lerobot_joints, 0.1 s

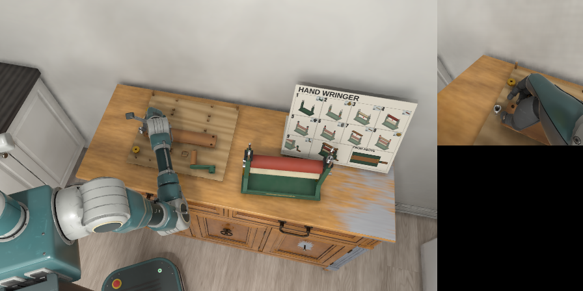R joints 3 20 4 91 30 -51 29, 561 -258 73, 21 45 -87, 90 -44 0, 16, tips 15 25 124, 15 69 126, 6 44 74, -10 40 66, -21 39 60. Torso joints 882. Base. Camera -254 -348 1256, 47 -12 -88, -29 -96 -2
{"j1.pos": 3.4, "j2.pos": 19.7, "j3.pos": 4.4, "j4.pos": 91.4, "j5.pos": 29.7, "j6.pos": -51.2, "j7.pos": 29.1, "grip.pos": 16, "thumb_x.pos": 15.1, "thumb_y.pos": 25.5, "thumb_z.pos": 124.3, "index_x.pos": 15.5, "index_y.pos": 68.6, "index_z.pos": 125.7, "middle_x.pos": 6.4, "middle_y.pos": 43.7, "middle_z.pos": 73.9, "ring_x.pos": -9.6, "ring_y.pos": 40.5, "ring_z.pos": 66.0, "little_x.pos": -21.3, "little_y.pos": 38.8, "little_z.pos": 59.7, "t1.pos": 882.1, "forward.pos": 0.0, "left.pos": 0.0, "turn_left.pos": 0.0}

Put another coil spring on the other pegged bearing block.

{"j1.pos": 3.7, "j2.pos": 19.5, "j3.pos": 4.0, "j4.pos": 90.1, "j5.pos": 30.5, "j6.pos": -50.0, "j7.pos": 28.2, "grip.pos": 16, "thumb_x.pos": 15.3, "thumb_y.pos": 25.3, "thumb_z.pos": 124.3, "index_x.pos": 15.4, "index_y.pos": 68.4, "index_z.pos": 125.6, "middle_x.pos": 6.3, "middle_y.pos": 43.3, "middle_z.pos": 73.7, "ring_x.pos": -9.6, "ring_y.pos": 40.5, "ring_z.pos": 66.0, "little_x.pos": -21.2, "little_y.pos": 38.8, "little_z.pos": 59.9, "t1.pos": 882.1, "forward.pos": 0.0, "left.pos": -0.1, "turn_left.pos": 0.0}
